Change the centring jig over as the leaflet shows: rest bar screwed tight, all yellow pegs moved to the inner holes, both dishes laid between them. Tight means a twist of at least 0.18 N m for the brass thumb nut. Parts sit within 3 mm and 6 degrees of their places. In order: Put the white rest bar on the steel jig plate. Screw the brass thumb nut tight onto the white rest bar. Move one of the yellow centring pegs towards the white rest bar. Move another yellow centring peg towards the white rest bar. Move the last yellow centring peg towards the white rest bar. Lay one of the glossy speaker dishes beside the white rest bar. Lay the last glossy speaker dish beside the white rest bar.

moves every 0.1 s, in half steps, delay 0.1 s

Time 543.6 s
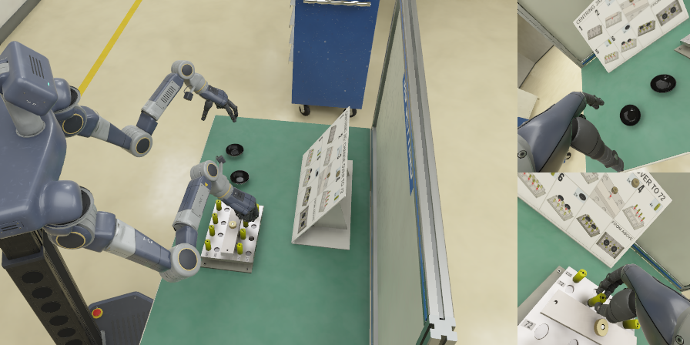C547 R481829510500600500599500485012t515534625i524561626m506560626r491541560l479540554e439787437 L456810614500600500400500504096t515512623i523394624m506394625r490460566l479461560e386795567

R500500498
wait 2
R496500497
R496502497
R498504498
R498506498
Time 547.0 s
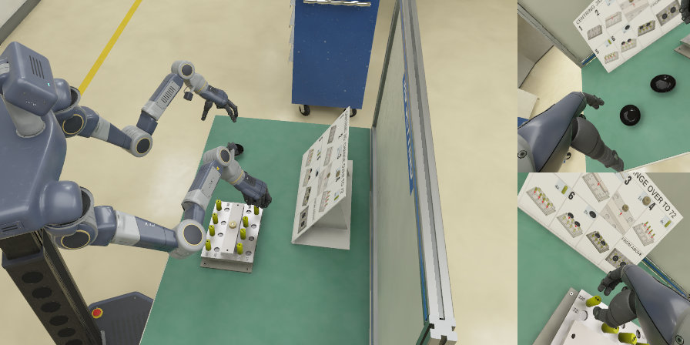C547 R490827523500600500599500485028t515526625i523568626m506569626r490541566l479539559e442780451 L456811614500600500400500504096t515512623i523394624m506394625r490460566l479461560e386795567

R498522498
R498520498t500506500i500494500m500494500
R498514498t500506500i500494500m500494500
Rt500506500i500494500m500494500
R498502498t500501499i500499499m500497499
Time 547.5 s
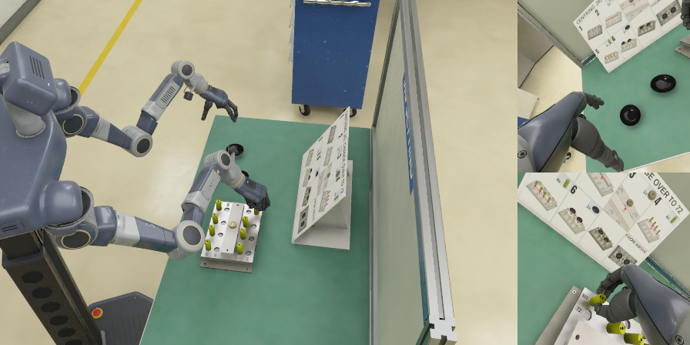C547 R490831523500600500599500485013t515533626i524561626m506560626r490541566l479539559e441781451 L456810614500600500400500504096t515512623i523394624m506394625r490460566l479461560e386795567

Rt501506497i500497498r500500499
Rt501511496i499496498m500497498r500500497l500500497
R498498498t501509497
R498494498t501508498r500500497
R498486498r500500497l501501498
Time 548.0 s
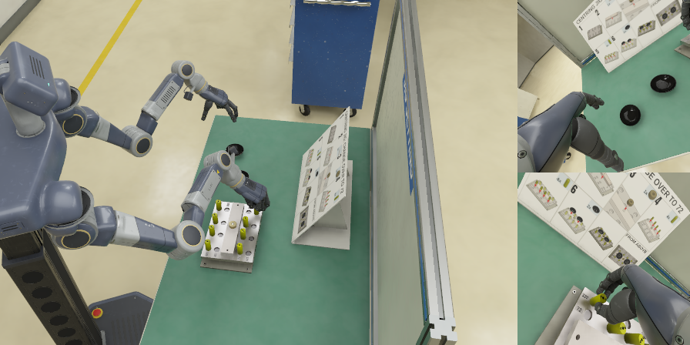C547 R490831523500600500599500485012t515534624i524561625m506560625r490540563l479539557e441781451 L456811614500600500400500504096t515512623i523394624m506394625r490460566l479461560e386795567

R498480498l501501498
R494482497r500500497l501501498
R490486498r500500497l500500498
R480492500l500500498
R469496502t501509498r500501498
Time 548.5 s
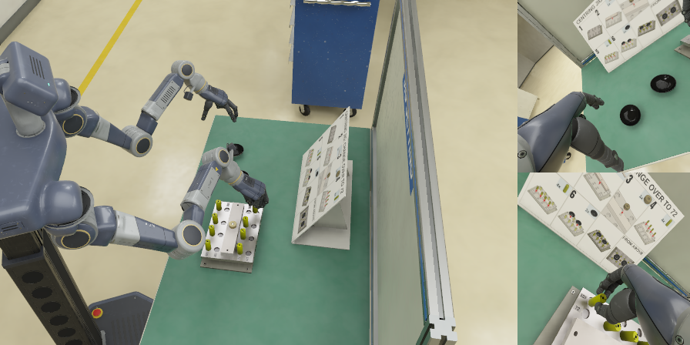C547 R488827523500600500599500485012t515534624i524561625m506560625r490540559l479540553e442781451 L456810614500600500400500504096t515512623i523394624m506394625r490460566l479461560e386795567

R471500503i499495499m500496498r500501498l500501499
R480502500l500501499
R488502500
Rr500501499
hold
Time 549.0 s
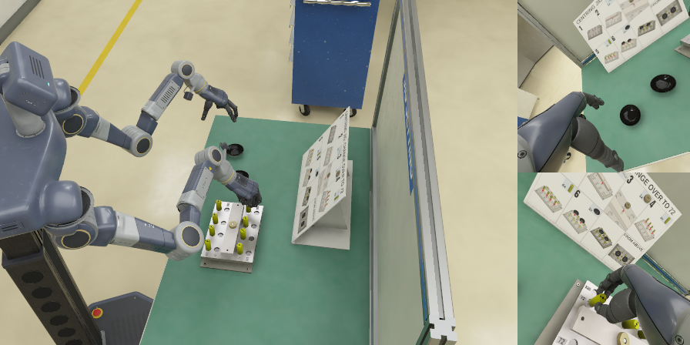C547 R483828524500600500599500485012t515534625i524560626m506560625r490541558l478541552e440782451 L456810614500600500400500504096t515512623i523394624m506394625r490460566l479461560e386795567

hold
R498500498
R500504498
hold
R498502498
hold
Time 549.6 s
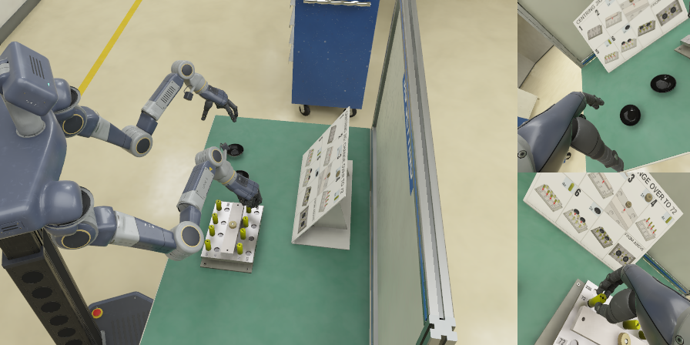C547 R483829524500600500599500485012t515534625i524560626m506560625r490542557l478541552e440782451 L456810614500600500400500504096t515512623i523394624m506394625r490460566l479461560e386795567

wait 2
R498500498
R498502498
R498504498
R498506498e502496500
R498508498e502496500
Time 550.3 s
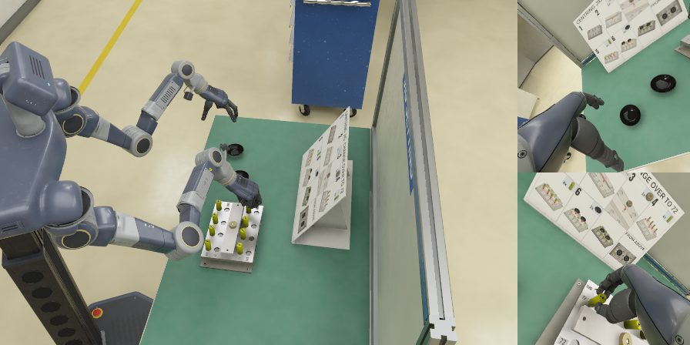C547 R483830524500600500599500485012t515534625i524560626m506560625r490542557l478541552e440782451 L456810614500600500400500504096t515512623i523394624m506394625r490460566l479461560e386795567

R501508496
R498506498
R498502498
hold
hold
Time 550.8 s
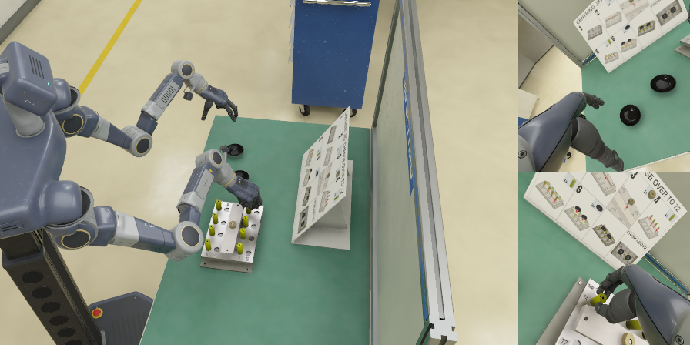C547 R483831524500600500599500485012t515534625i524560626m506560625r490542557l478541552e440782451 L456810614500600500400500504096t515512623i523394624m506394625r490460566l479461560e386795567

R498500498t500504499i500497499m500498499
R498498498t500501500i500500501m500499500
R498496498t500498500i500502500m500502500
R498492498t500497500i500503500m500503500
R498484498t500496500i500504500m500504500
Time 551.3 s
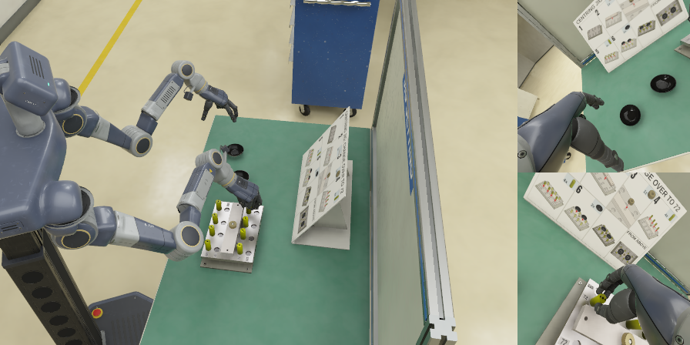C547 R483831524500600500599500485014t515532625i524561626m506561625r490542557l478541552e440782451 L456811614500600500400500504096t515512623i523394624m506394625r490460566l479461560e386795567

R498474498t500493500i500507500m500507500r500500502l500500502
R499470496m500505500l501498503
R496472497i500503499r500498506l501498503
R482480501t500499499r500499504l500499502
R465488504r500500504l500500502
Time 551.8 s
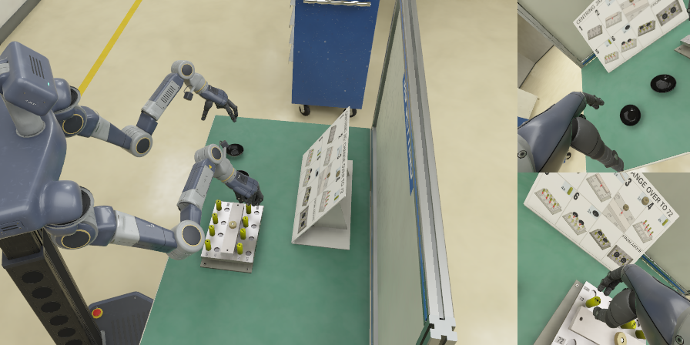C547 R483824524500600500599500485028t515525625i524568626m506568625r490541561l479539555e441781451 L456810614500600500400500504096t515512623i523394624m506394625r490460566l479461560e386795567

R444496506r500500502l500500502
R428498507r500500502e490510508
R419500508r500500502l500500502e488510512
R423500508r500500502e485512516
R438500507l500500502e487510516
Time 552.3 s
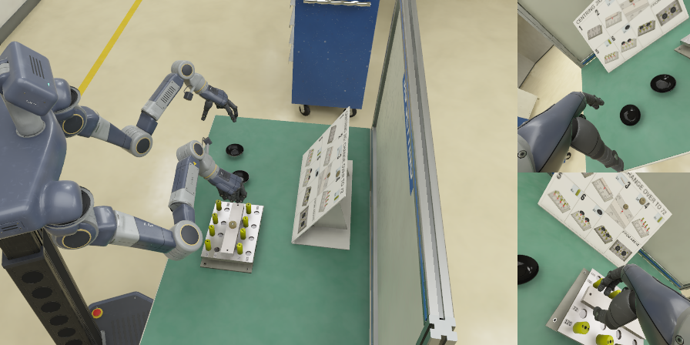C547 R465824527500600500599500485028t515525624i524568625m506568625r490541565l478539558e438784453 L456810614500600500400500504096t515512623i523394624m506394625r490460566l479461560e386795567

R457500504r500499501e490506512
R477510502e493504505
R492518499
R499514496
hold
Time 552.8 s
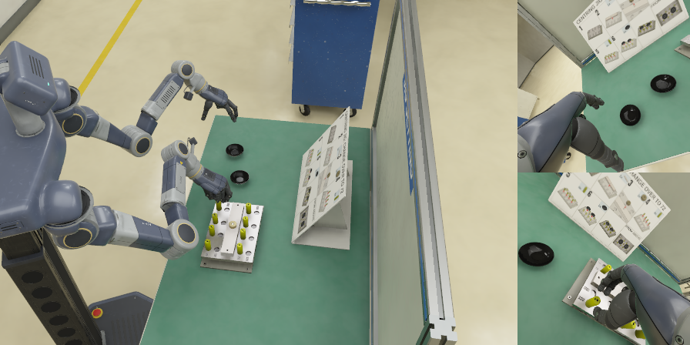C547 R457826528500600500599500485028t515525624i524568625m506568625r490540566l478539559e436786455 L456810614500600500400500504096t515512623i523394624m506394625r490460566l479461560e386795567

hold
hold
R498510498t500504500i500495500m500495500
R498522498
R498522498i500495500m500495500
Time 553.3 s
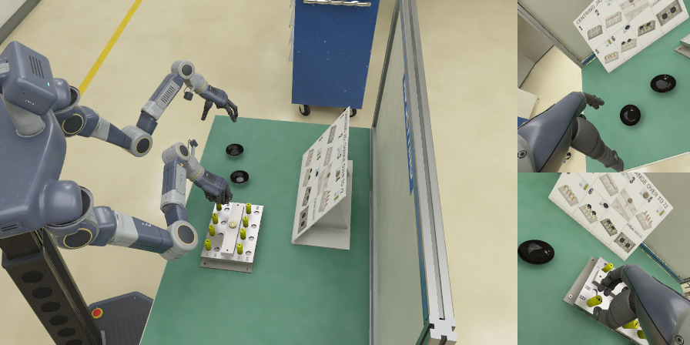C547 R457829528500600500599500485022t515528624i524565625m506565625r490540566l478539559e435787454 L456810614500600500400500504096t515512623i523394624m506394625r490460566l479461560e386795567

R498514498t500503500i500495500m500495500
R498506498t500503500i500495500m500495500
Ri500495500m500495500
Rt500503500i500495500m500495500
Rt500501500i500499500m500499500
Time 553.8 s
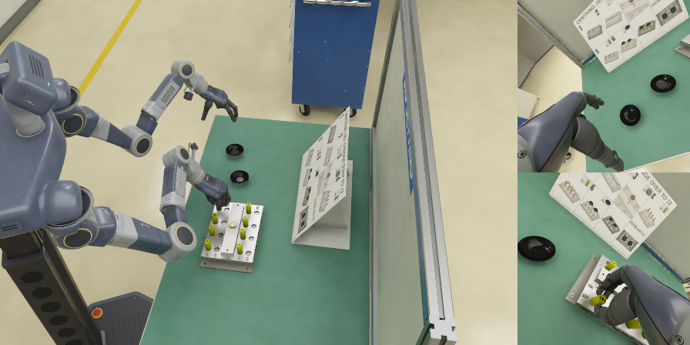C547 R457831528500600500599500485014t515530624i524559626m506558626r490540566l478539559e435788454 L456810614500600500400500504096t515512623i523394624m506394625r490460566l479461560e386795567

R498498498t501506499i499498499m500498499r500500498l501500499
R498496498t501508498m500497498r500500497l501500497
R498488498t501509498i499495499m500495498
R498480498r500500497
R503482496i499495498r500500497l500500498
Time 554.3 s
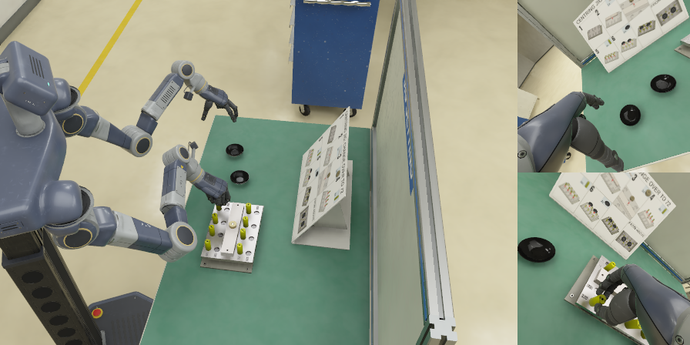C547 R457829528500600500599500485012t515531624i524559626m507558626r490540563l479539557e435787454 L456810614500600500400500504096t515512623i523394624m506394625r490460566l479461560e386795567

R509486496i499495498l500500498
R520492493r500500497l500501498
R528496493
R526500493i499496499r500501497l500501498
R520502493
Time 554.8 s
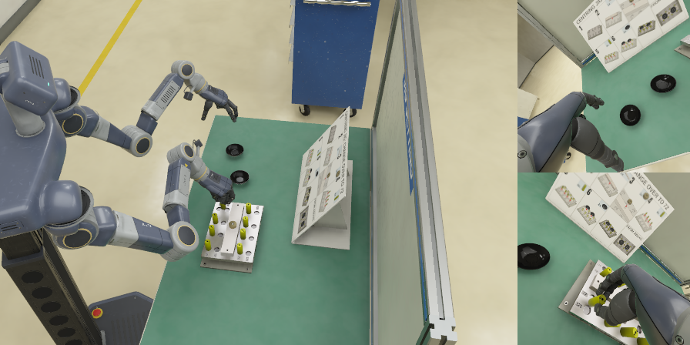C547 R463827527500600500599500485012t515531624i524558626m507558626r491540559l479541554e436786453 L456810614500600500400500504096t515512623i523394624m506394625r490460566l479461560e386795567

hold
Rr499501499l500501498
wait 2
Rr500502499
hold
R500502498
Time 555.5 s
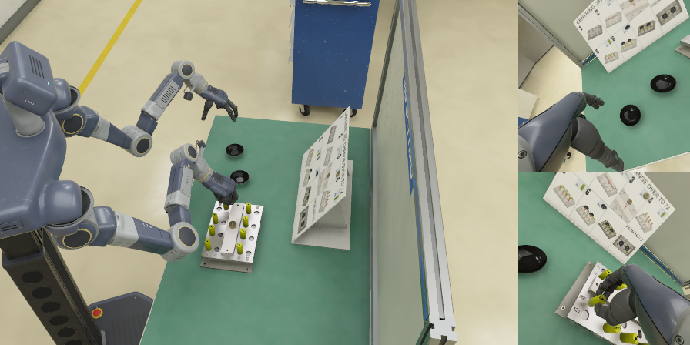C547 R464828527500600500599500485012t515531624i524558626m507558626r490542557l478542551e437786453 L456810614500600500400500504096t515512623i523394624m506394625r490460566l479461560e386795567

R500504498
R500504498
R500502498
R498500498
hold
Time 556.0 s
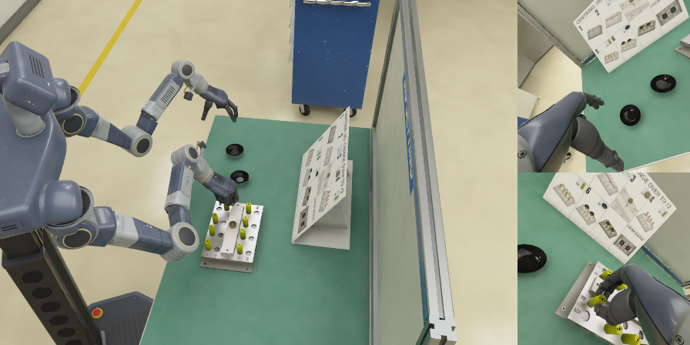C547 R464829527500600500599500485012t515531624i524558626m507558626r490543556l478542551e436786453 L456810614500600500400500504096t515512623i523394624m506394625r490460566l479461560e386795567

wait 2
R498500498
R498502498
R500504498
R500508498
R498508498
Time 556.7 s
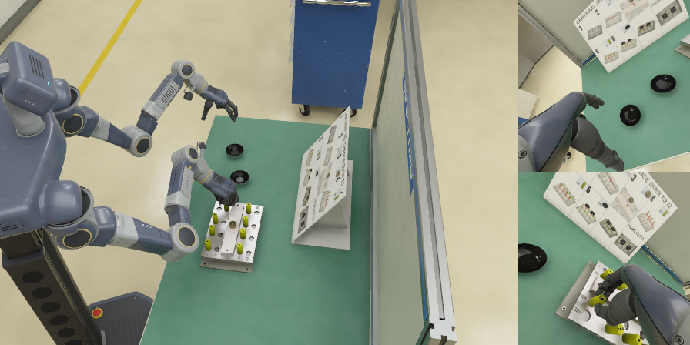C547 R465830527500600500599500485012t515531624i524558626m507558626r490543556l478542551e436787453 L456810614500600500400500504096t515512623i523394624m506394625r490460566l479461560e386795567

R499508496e502498498
R499506496e504496499
hold
hold
Rt500504499i500498499m500498499
R498498498t500500499i500499500m500499500
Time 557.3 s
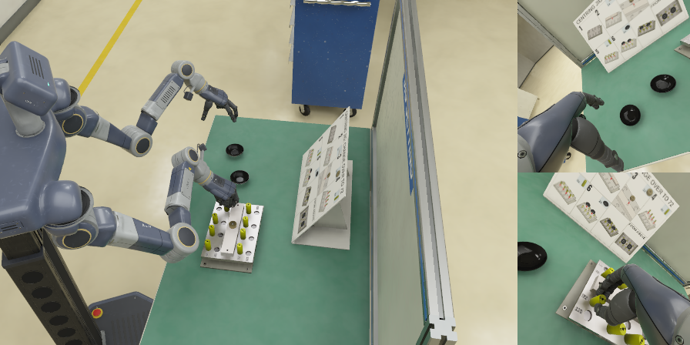C547 R465831527500600500599500485012t515531624i524558626m507558626r490543556l478542551e436786453 L456810614500600500400500504096t515512623i523394624m506394625r490460566l479461560e386795567

R498496498t500498500i500502500m500502500
R498492498t500497500i500503500m500503500
R498484498t500497500i500504500m500504500
R498476498t500494500i500509500m500509500r500499502l500499501
R498472498t500497500r500498504l501497503
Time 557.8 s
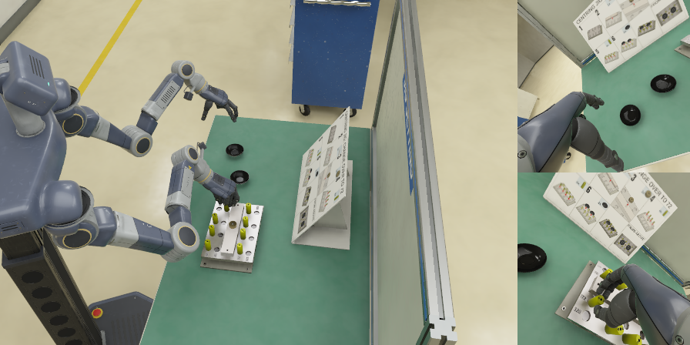C547 R465829527500600500599500485020t515527624i524562626m507562626r490543556l478542551e437786453 L456810614500600500400500504096t515512623i523394624m506394625r490460566l479461560e386795567

R495472493r500499503l500498505
R481480472r500497504l500499503
R465488449r500498504l500500502
R457496437l501500502e491526450
R458500439i500499499r500500502e490522453
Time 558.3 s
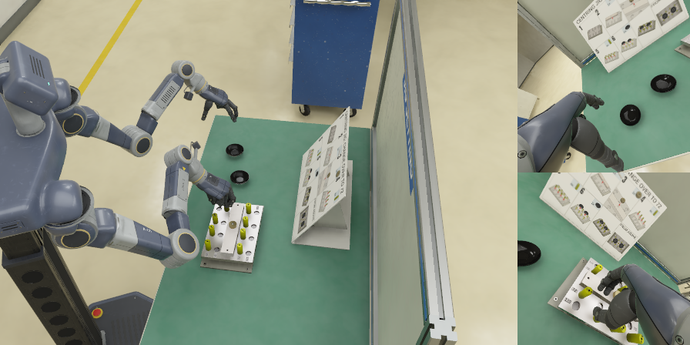C547 R459824520500600500599500485029t515525624i524569626m507568626r490539563l478539556e437787448 L456811614500600500400500504096t515512623i523394624m506394625r490460566l479461560e386795567

R474510463500502500500r500500502l500500502
R492518486l500500502
R498514498r500501501
Rr500501501l500500502
R498500500
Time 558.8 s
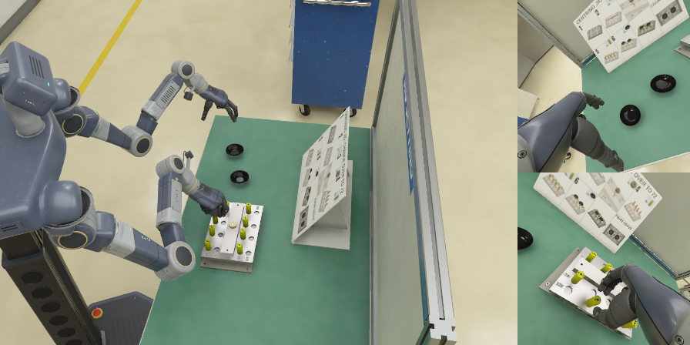C547 R455826513500600500599500484028t515525624i524568625m507568626r490540565l479539559e434792441 L456811614500600500400500504096t515512623i523394624m506394625r490460566l479461560e386795567

hold
R498500498t500504500i500498500m500495499
R500512498i500497500m500494499
R500522498t500504500i500497501m500494500
R499520496t500504500i500497500m500495500
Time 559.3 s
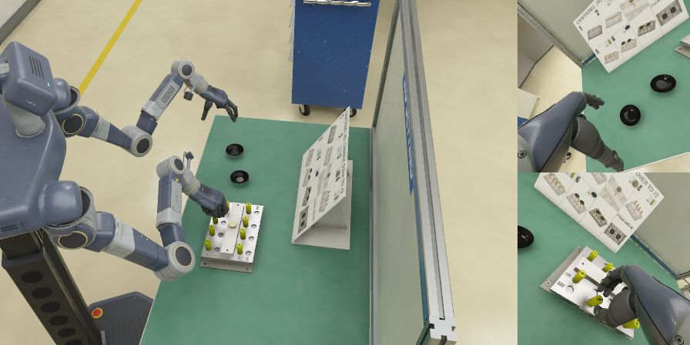C547 R455829514500600500599500484021t515529624i524565625m507563625r490540566l478539560e433792441 L456810614500600500400500504096t515512623i523394624m506394625r490460566l479461560e386795567

R499514496t500504500i500496500m500495500
R498508498t500504500i500495500m500495500
Rt500504500m500495500
Rt500499500i500495500m499500500
Rt500502499i499499499m499498499
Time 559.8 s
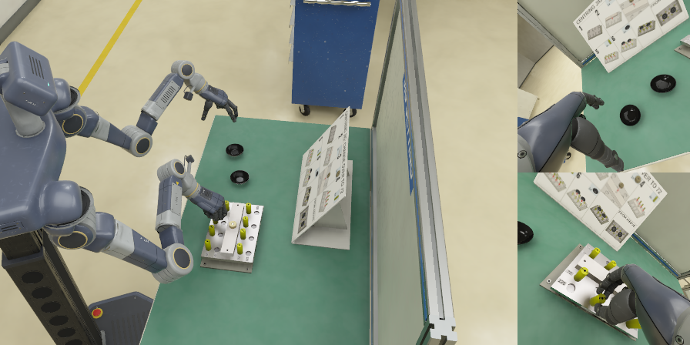C547 R455831513500600500599500484013t515532625i524561626m507558626r490540566l478539560e433793440 L456810614500600500400500504096t515512623i523394624m506394625r490460566l479461560e386795567

R498498498t501507498i499498499m500497498r500500499l501500498
R498494498i499499499m500497499r500500497
R498488498t501506499l501500497
R498482498t500505499r500500497
R503482496i500497499r500500497l500500498
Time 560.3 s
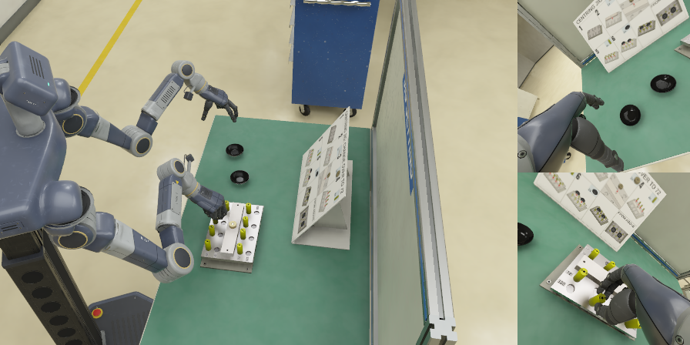C547 R455830513500600500599500484012t515532624i524561625m506558625r490540563l479539557e433793441 L456810614500600500400500504096t515512623i523394624m506394625r490460566l479461560e386795567

R509486498l500500498
R519492495
R528498493r500501499l500501498
R526500493e512490492
R520500493
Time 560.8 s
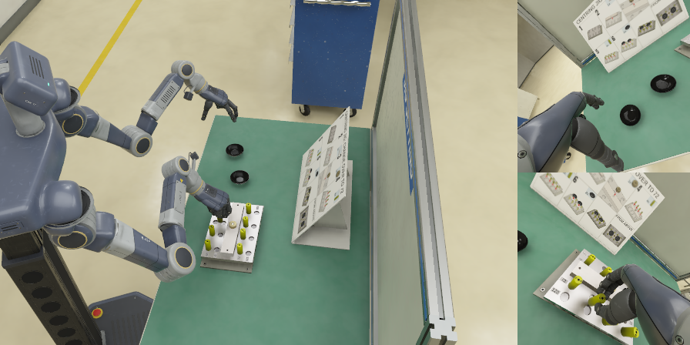C547 R460828513500600500599500484012t515532624i524561625m506558625r490540560l479540554e434792440 L456810614500600500400500504096t515512623i523394624m506394625r490460566l479461560e386795567

R509500496r499501499
hold
hold
R498500498
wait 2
R497502495
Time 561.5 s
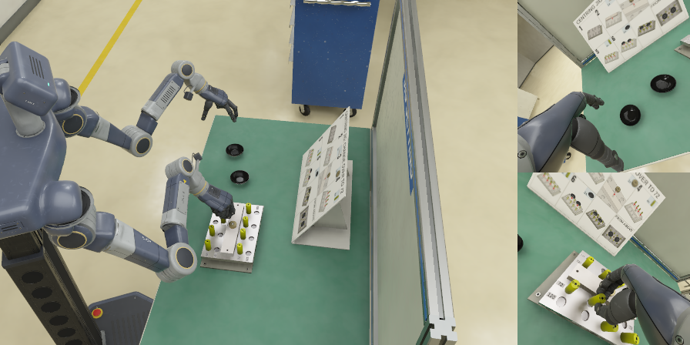C547 R462828512500600500599500484012t515532624i524561625m506558625r490541559l478540554e436791439 L456810614500600500400500504096t515512623i523394624m506394625r490460566l479461560e386795567

R497504495
R498504498
hold
R498500498
hold
hold
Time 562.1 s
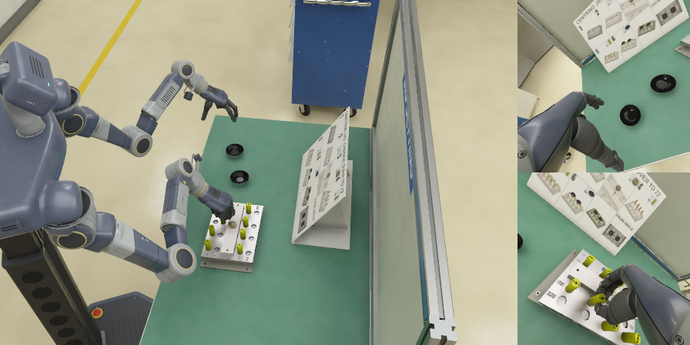C547 R462829512500600500599500484012t515532624i524561625m506558625r490541559l478540554e435791439 L456810614500600500400500504096t515512623i523394624m506394625r490460566l479461560e386795567

hold
R498500498
R498504498
R498506498
R498508498
R498508498
R499508496
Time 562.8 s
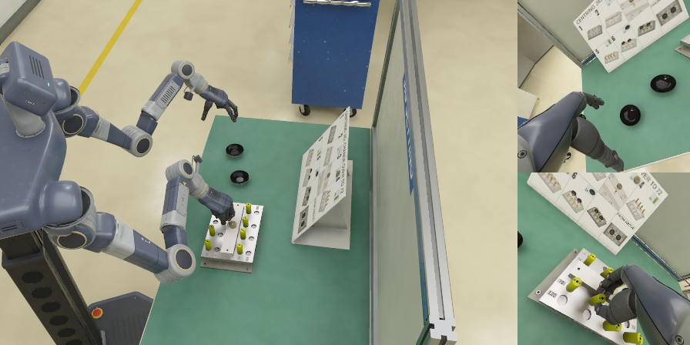C547 R462831512500600500599500484012t515532624i524561625m506558625r490541559l478540554e435792439 L456810614500600500400500504096t515512623i523394624m506394625r490460566l479461560e386795567

hold
hold
Rt499506498
Rt499505499
Rt499503499i499498500m500498499
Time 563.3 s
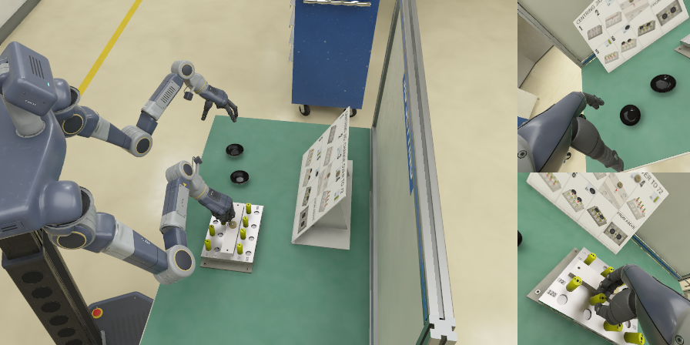C547 R462831512500600500599500484012t515533624i524561625m506558625r490541559l478540554e434792438 L456810614500600500400500504096t515512623i523394624m506394625r490460566l479461560e386795567

Rt500501500i500499500m500499500
R498498498t501499500i500501500m500501500
R498496498t501498500i500502500m500502500
R498492500t500496500i500504500m500504500
R498482500t500495500i500504500m500505500
R498474498t500495500i500505500m500508500r500500502l500500502
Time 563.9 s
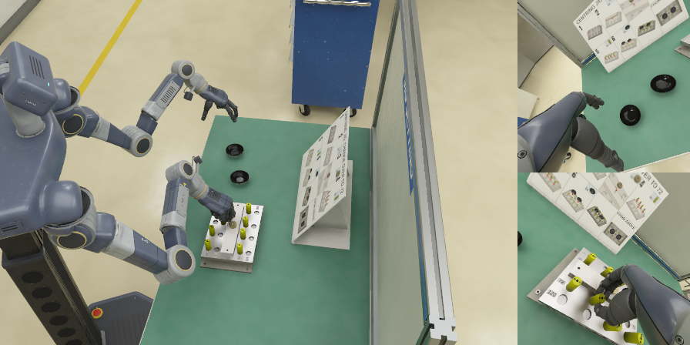C547 R462831512500600500599500484017t515530624i524563625m506560626r490541559l478540554e434792439 L456810614500600500400500504096t515512623i523394624m506394625r490460566l479461560e386795567

R498472498r500501503
R497474493r500500504
R482480476r500500502l500500502
R467490457r500500502e492510466
R461496448r500500502l500500502
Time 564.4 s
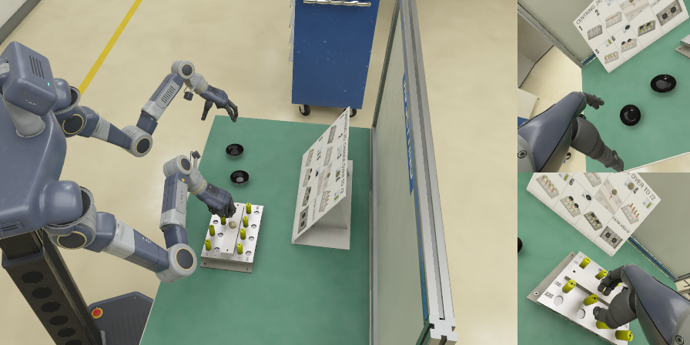C547 R460824510500600500599500484028t515525624i524568625m506568626r490542563l478540556e435791438 L456811614500600500400500504096t515512623i523394624m506394625r490460566l479461560e386795567

R463500448
R477510469r500499501
R492518490r500499501l501500501
R498514498
Rr500499501
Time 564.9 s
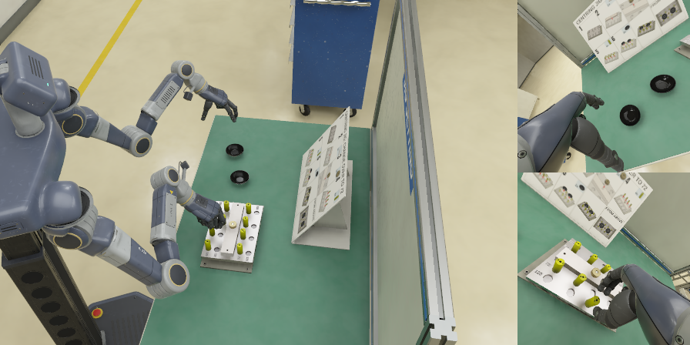C547 R453826501500600500599500484028t515525624i524568625m506568626r490541565l478540558e430795429 L456810614500600500400500504096t515512623i523394624m506394625r490460566l479461560e386795567

Rl500499501
hold
R498500498t500504500i500496500m500495500
R498512498t500505500i500495500m500494500
R498522498i500495500m500494500
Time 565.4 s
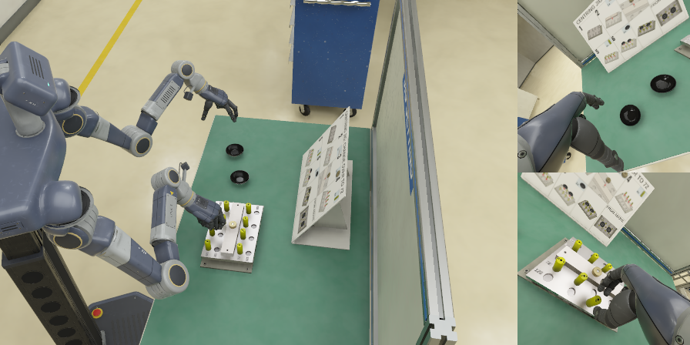C547 R453828501500600500599500484022t515528624i524565625m506565626r490540566l478539559e430796429 L456810614500600500400500504096t515512623i523394624m506394625r490460566l479461560e386795567

R498520498t500504500i500495500m500494500
R498514498t500504500i500495500m500494500
Rt500504500i500495500m500494500
R498502500t500499500i500498500m500499499
R498502500500498500500t500504499i499498499m500498499r500500499
